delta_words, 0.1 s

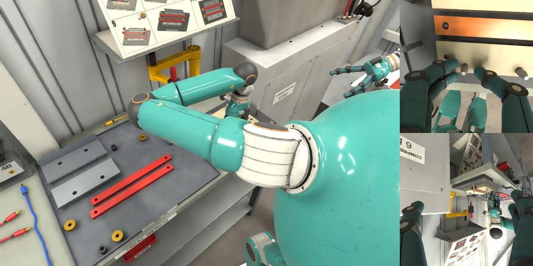R 526 532 728, -83 56 2, -2 0 -100, 126, tips 0 -75 146, 12 74 147, -12 74 147. L 120 623 571, -4 100 -4, 78 6 63, 22, tips 0 20 146, 12 -19 147, -12 -20 147. Base. Camera 683, 0 74 67, 100 0 0

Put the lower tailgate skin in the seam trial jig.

R right 0 tipaway 0t500500500i500500500m500500500 L up 1 open 3t500504500i500496500m500496500
